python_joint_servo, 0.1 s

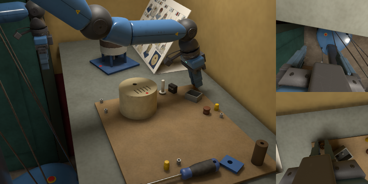R joints -9 41 44 -1 -67 4, 716 -119 890, 29 2 -96, 9 -100 0, 18. L joints -3 -47 140 0 -94 3, 161 211 904, 0 0 -100, 0 -100 0, 94. Torso joints 757. Base. Camera 246 -959 1406, 23 83 -51, 96 -28 -1
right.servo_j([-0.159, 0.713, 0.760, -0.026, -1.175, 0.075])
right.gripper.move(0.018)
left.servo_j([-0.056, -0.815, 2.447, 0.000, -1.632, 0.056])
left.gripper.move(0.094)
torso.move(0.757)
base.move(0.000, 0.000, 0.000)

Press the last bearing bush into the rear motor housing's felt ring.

right.servo_j([-0.194, 0.656, 0.950, -0.025, -1.307, 0.071])
right.gripper.move(0.011)
left.servo_j([-0.051, -0.817, 2.447, 0.000, -1.630, 0.051])
